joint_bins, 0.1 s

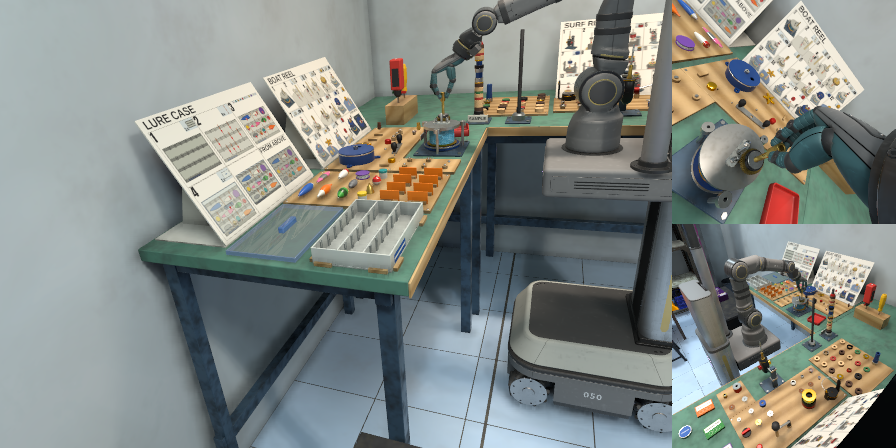R joints -7 -11 -3 121 -6 32 8, 457 32 957, 3 0 -100, 100 -1 3, 5, tips 14 29 104, 21 46 105, 6 47 105. Torso joints 428. Base. Camera 167 1428 1223, 40 -82 -42, -91 -39 -11

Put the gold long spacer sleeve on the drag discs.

128 131 128 132 127 122 129 0 128 127 129 128 129 128 128 129 128 128 128 128 128
